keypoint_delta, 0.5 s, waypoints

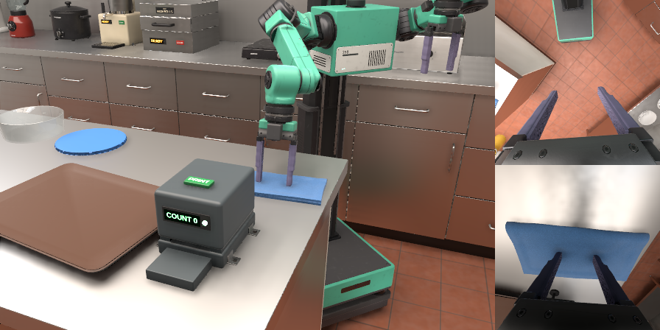R 61 466 958, -6 98 -18, 95 0 -30, 62. L 517 264 1232, 0 100 0, 92 0 40, 80. Camera 486, 0 41 91, 100 0 0

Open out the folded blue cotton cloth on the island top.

R488502530504497460516505546 L500500499
